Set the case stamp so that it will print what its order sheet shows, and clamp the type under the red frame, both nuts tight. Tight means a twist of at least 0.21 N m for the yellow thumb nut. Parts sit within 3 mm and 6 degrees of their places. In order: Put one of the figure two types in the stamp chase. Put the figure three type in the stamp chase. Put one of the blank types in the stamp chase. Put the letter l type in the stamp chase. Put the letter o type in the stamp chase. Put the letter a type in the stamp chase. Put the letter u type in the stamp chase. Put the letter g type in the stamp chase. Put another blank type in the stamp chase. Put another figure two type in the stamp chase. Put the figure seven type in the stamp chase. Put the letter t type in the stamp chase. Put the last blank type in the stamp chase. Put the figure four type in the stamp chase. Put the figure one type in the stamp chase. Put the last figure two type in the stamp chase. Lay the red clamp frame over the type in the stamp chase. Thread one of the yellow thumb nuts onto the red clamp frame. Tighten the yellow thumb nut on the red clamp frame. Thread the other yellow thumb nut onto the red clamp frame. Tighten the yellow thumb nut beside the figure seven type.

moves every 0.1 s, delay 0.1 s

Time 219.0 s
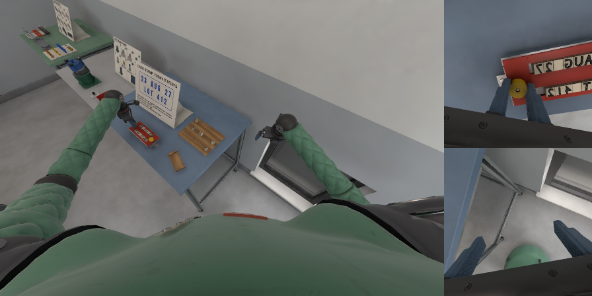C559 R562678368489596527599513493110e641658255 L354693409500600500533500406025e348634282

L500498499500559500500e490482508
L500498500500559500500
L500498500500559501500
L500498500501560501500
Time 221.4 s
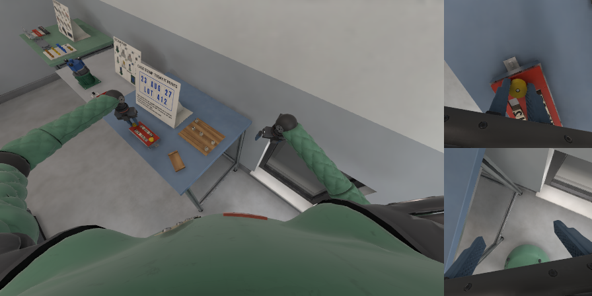C559 R562678368489596527599513493110e641658255 L354693409500600500598500522025e332605288

hold
L501498498501499500514
L501498499501499500509
L501498498500500500500
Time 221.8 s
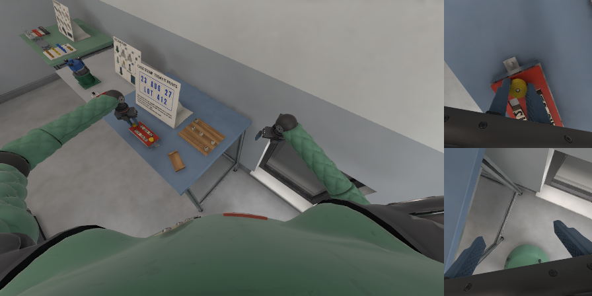C559 R562678368489596527599513493110e641658255 L354693409500600500598500522025e331605287

hold
L501498499
hold
hold
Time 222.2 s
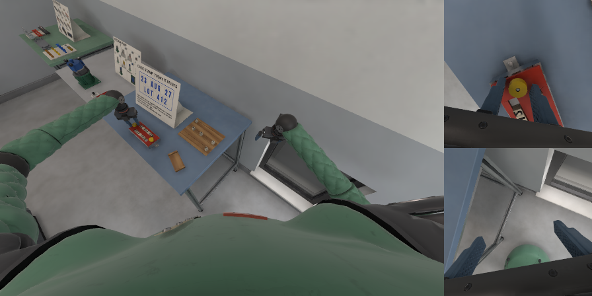C559 R562678368489596527599513493110e641658255 L354693409500600500598500522036e331605287

hold
L501498499500499500500
L501498499500483500500
L501498499500460500500
L501498499500445500500
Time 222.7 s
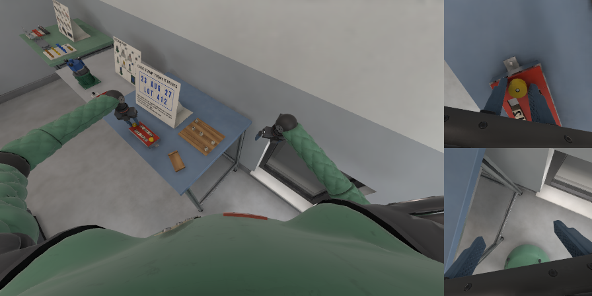C559 R562678368489596527599513493110e641658255 L354693409500600500595500530034e332606287

L501498499500441500500e507509504
L501499499500442500500
L501498499500441500500
L502498499500442500500
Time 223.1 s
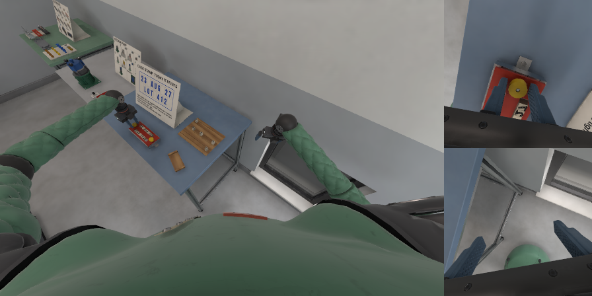C559 R562678368489596527599513493110e641658255 L354693409500600500544500590034e333609286

L501498499500440500500
L501498499500440500500
L500498499500440501500e509510504
L501498499500441501500
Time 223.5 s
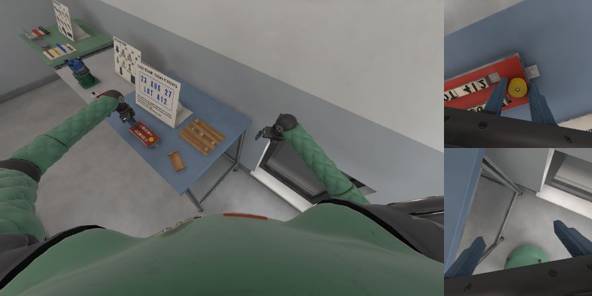C559 R562678368489596527599513493110e641658255 L354693409501600500462500593034e334613285

L501498499500441500500
L502498499500441500500
L502499499500441500500
L501498499500441500500e511513504
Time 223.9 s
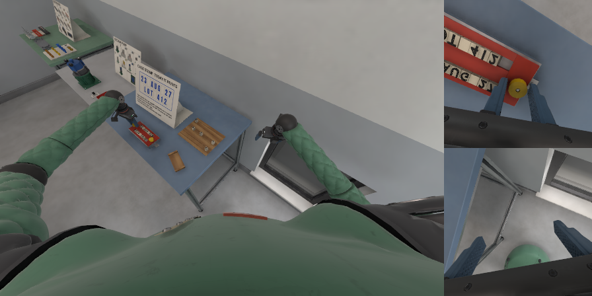C559 R562678368489596527599513493110e641658255 L354693409500600500406500534034e337618284

L500499498500441500500
L501497500500442500500
L501498499500440500500
L501498499500440500500
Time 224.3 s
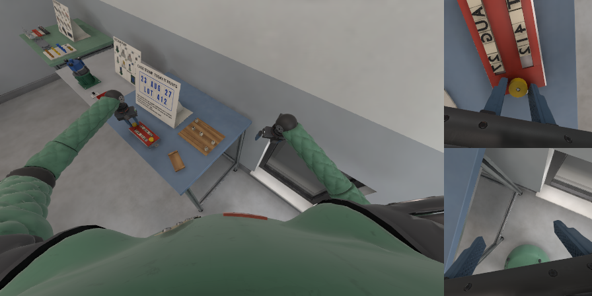C559 R562678368489596527599513493110e641658255 L354693409500600500412500452034e340623283

L501499499500442500500e514515504
L501499499500441501500
L500498499500440501500
L502498499500441500500
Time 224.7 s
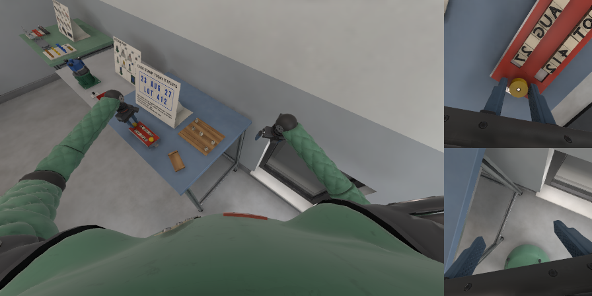C559 R562678368489596527599513493110e641658255 L354693409500600500478500402034e344629282

L501498499501441500500e518516505
L501499499500440500500
L500498499500442501482
L502499499500457500500
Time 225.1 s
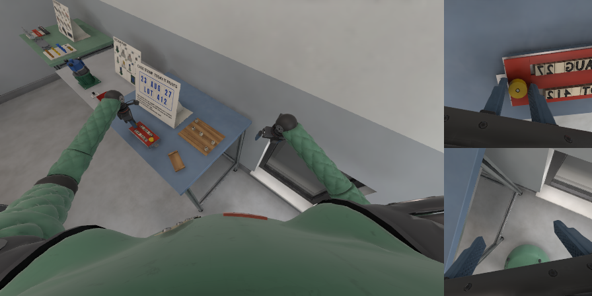C559 R562678368489596527599513493110e641658255 L354693409500600500558500418034e350637282

L501498499500481501500
L500498499500495501500
L500498498500500500500
L500498498500517500500e495492506
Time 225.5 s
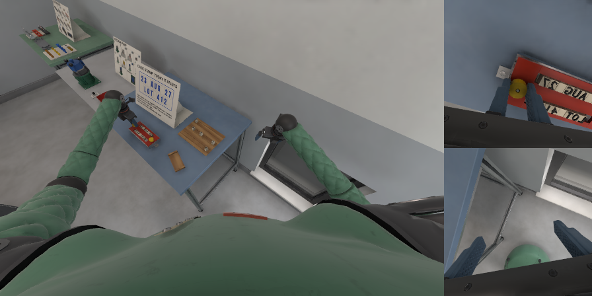C559 R562678368489596527599513493110e641658255 L354693409500600500585500447025e354641282

L501498499500540500500
L500498499500555500500
L500498499500559500500
L500498499500559500500e487481507
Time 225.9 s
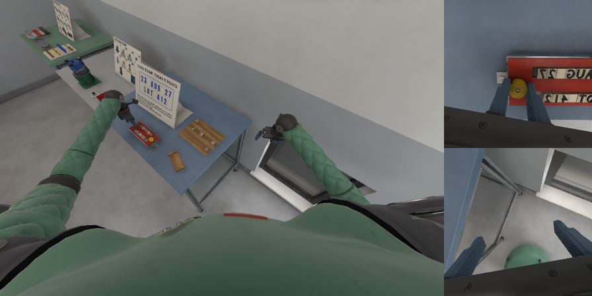C559 R562678368489596527599513493110e641658255 L354693409500600500551500414025e350636282

L500498499500561500500
L500498499500560500500
L500498499501561500500
L500498500501560500500
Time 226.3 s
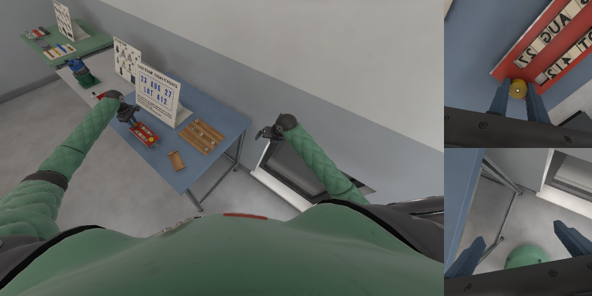C559 R562678369489596527599513493110e641658255 L354693409500600500471500404025e344629283

L500498500501559500500e493484509
L500498500501559500500
L500498500501560501500
L501498500501560501500
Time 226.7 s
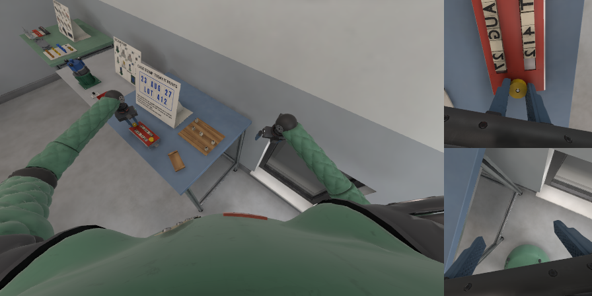C559 R562678369489596527599513493110e641658256 L354693409500600500409500459025e339623284

L501498500501560500500
L501498500500560500500
L501498500500560500500e497487510
L502498500501560500500
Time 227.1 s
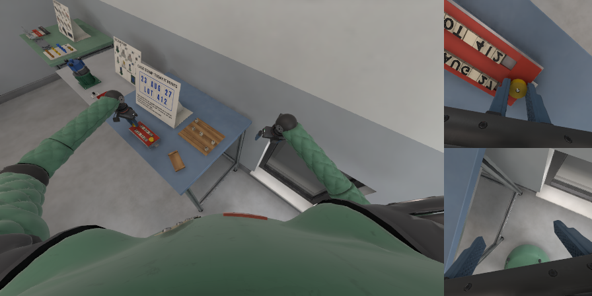C559 R562678369489596527599513493110e641658255 L354693409500600500408500540025e337618284

L502498500501560500500
L502498500501561500500
L502498500501560500500
L502498500501559500500
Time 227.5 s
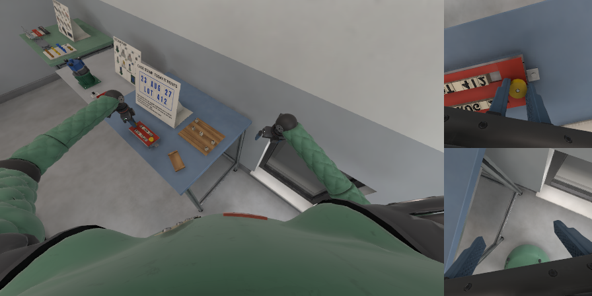C559 R562678369489596527599513493110e641658255 L354693409500600500470500596025e334612286

L502498499501560500500e500491509
L502498499501559500500
L502498499501559500500
L502498499500559500500
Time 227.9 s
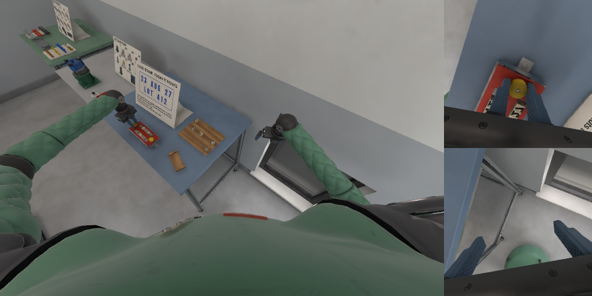C559 R562678368489596527599513493110e641658255 L354693409500600500552500585025e333608287

L502498499500558500500
L502498499500542500500
L502498498500520500500
hold
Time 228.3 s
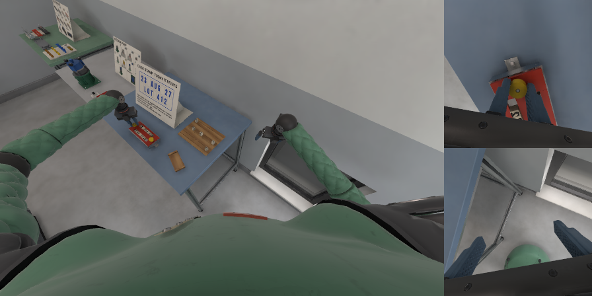C559 R562678368489596527599513493110e641658255 L354693409500600500596500526025e332606288

hold
L501498498500499500515
L501498498500499500509
hold
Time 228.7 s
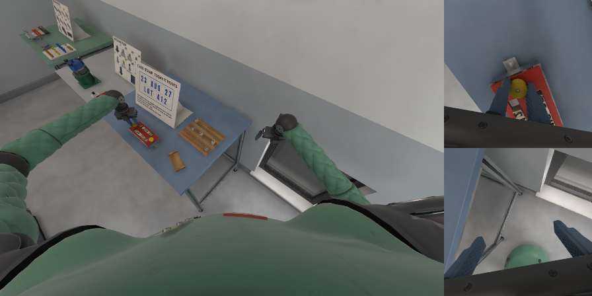C559 R563678368489596527599513493110e641658255 L354693409500600500598500522025e332605287

L501498499
hold
L501498499500483500500
L501498499500460500500e506505505
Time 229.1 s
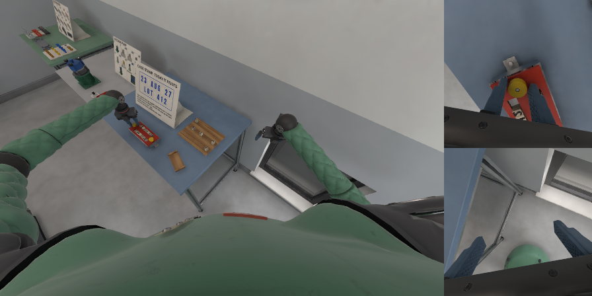C559 R562678368489596527599513493110e641658255 L354693409500600500598500522034e331606288

L501498499500445500500
L501497500500441500500
L501498499500441500500
L501499499500441500500
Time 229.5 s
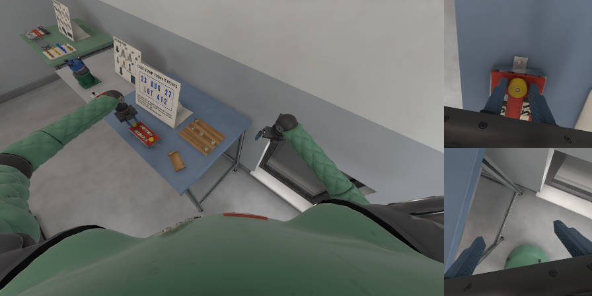C559 R562678368489596527599513493110e641658255 L354693409500600500563500578034e332608287

L501498499500441500500
L501498499500440501500e508510504
L501498499500441501500
L501498499500440500500
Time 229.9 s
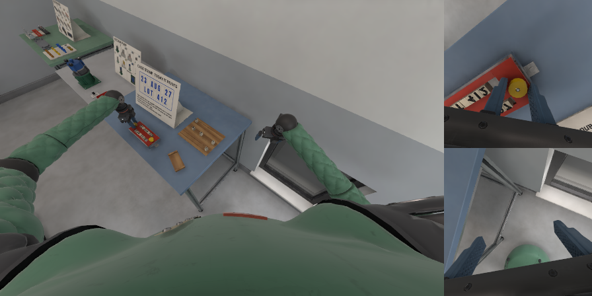C559 R562678368489596527599513493110e641658255 L354693409500600500484500599034e334612286

L501499499500442500500
L501498499500442500500
L501498499500440500500e510512504
L501498499500441500500
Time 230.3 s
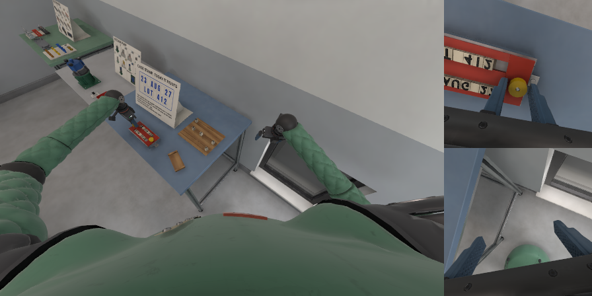C559 R562678368489596527599513493110e641658255 L354693409500600500415500552034e336617284

L501498499500441500500
L501499499500442500500
L501498499500441500500
L501498499500441500500e513514504
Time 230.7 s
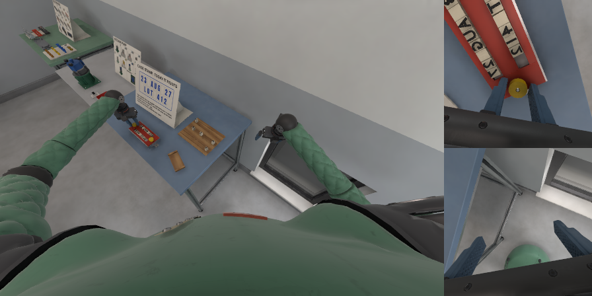C559 R562678368489596527599513493110e641658255 L354693409500600500404500471034e339621283

L501498499500441500500
L501498499500440500500
L501499499500441500500
L500498499500440501500e516515504
